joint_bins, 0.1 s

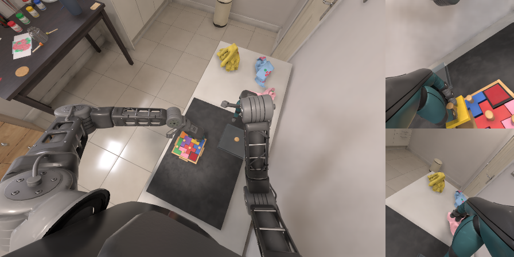R joints 27 2 -31 113 -3 -103 30, 528 -55 311, 0 0 -100, 100 0 0, 96, tips 15 -12 123, 21 106 124, 4 106 125, -13 107 122. L joints 39 50 -76 111 73 -42 -35, 373 75 104, 1 -6 -100, -10 99 -6, 6, tips 16 -37 125, 24 -59 125, 6 -58 126, -10 -43 57. Torso joints 449. Camera 207 21 824, 28 13 -95, 41 -91 0

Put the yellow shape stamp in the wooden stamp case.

128 128 128 128 128 128 128 255 128 128 128 128 128 128 128 128 128 128 128 128 127 126 127 123 130 130 124 0 128 128 128 128 128 128 128 128 128 128 128 128 128
